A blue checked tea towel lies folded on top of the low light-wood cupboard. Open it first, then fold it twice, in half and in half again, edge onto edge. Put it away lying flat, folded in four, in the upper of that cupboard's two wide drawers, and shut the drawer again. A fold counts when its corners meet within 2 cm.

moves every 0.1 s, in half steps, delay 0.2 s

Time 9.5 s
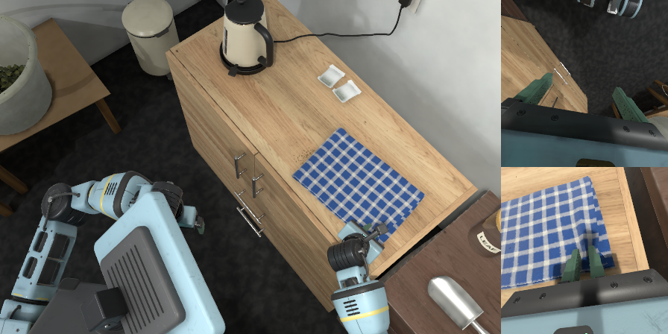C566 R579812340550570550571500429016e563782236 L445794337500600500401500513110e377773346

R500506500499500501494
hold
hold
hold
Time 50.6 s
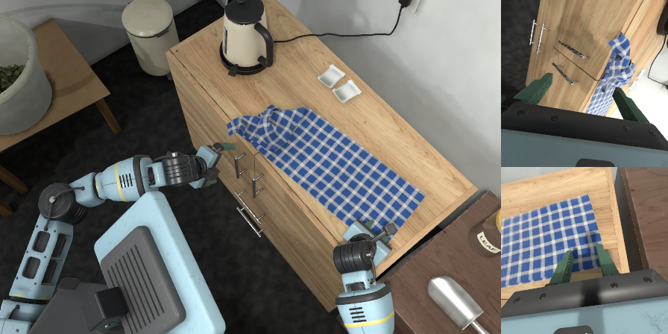C566 R579799336550571550571500430042e562779234 L473802389546577545552436556110e375774347

L504494540542538521500
L503492538542536521500
L502490537540534522500
L500492535537532522500e499506501
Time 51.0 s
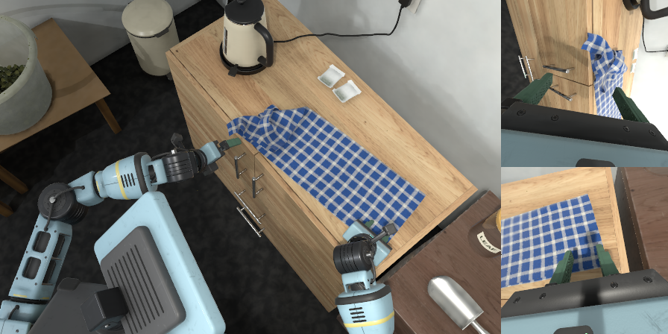C566 R579799336550571550571500430042e562779234 L474801398550568554573434516110e374773347

L500492533537530522500
L499494528536526521500
L499492525535524519500
L501492524533524521500e499506501
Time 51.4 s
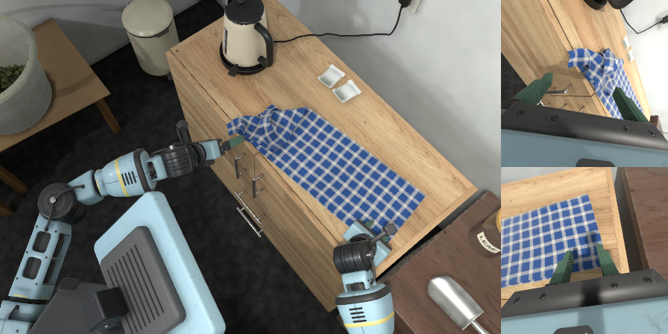C566 R579799336550571550571500430042e562779234 L475799406553560560583448478110e374774347

L499494523530522521500
L499496520526518519500
L498492518524516516500
L500494514522514515500
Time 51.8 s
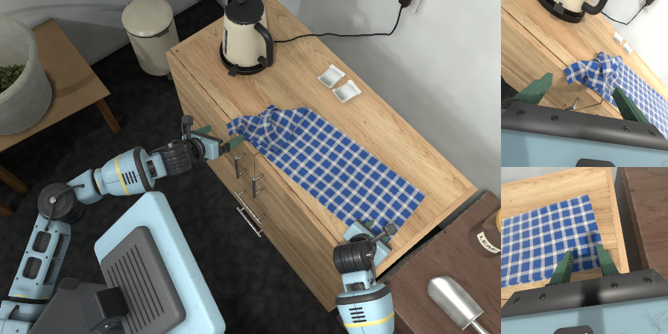C566 R579799336550571550571500430042e562779234 L475798411555553564583467455110e373774347

L498496513521512513500
L498498510517512512500e496506501
L498498510514510509500e500508503
L500498508511506506500e501506501
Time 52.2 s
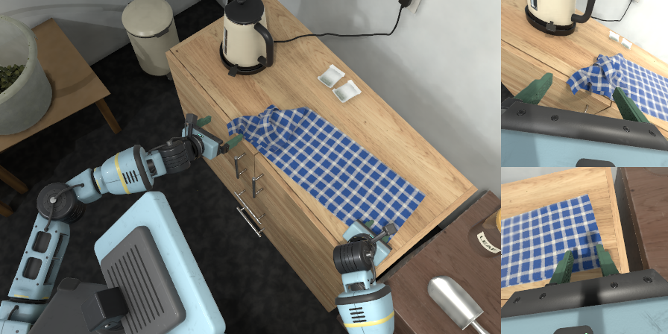C566 R579799336550571551571500430042e562779234 L474796415557548567579489440110e373773347

L500498506508504506500
hold
L500498500
hold
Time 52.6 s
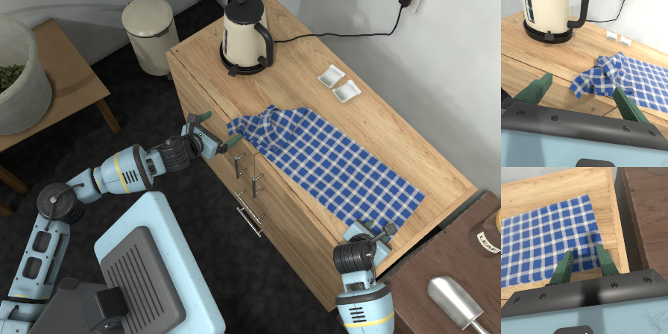C566 R579799336550571551571500430042e562779234 L474796416558546567576499435110e373774347

hold
hold
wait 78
R501506501 L508506506504500499488
R503512503 L518512510507500496467
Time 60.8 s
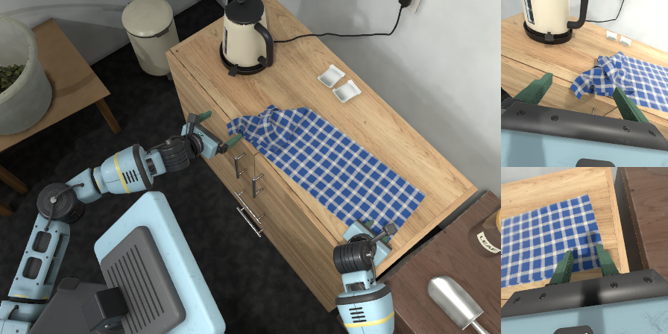C566 R579799336550571550571500430042e562779234 L474796416558546568576500435110e373774347

R503518503 L528520512507500493500
R503522503 L533522515509502492462
R503522503 L535524517510502493500
R503522503 L531524515510500493483
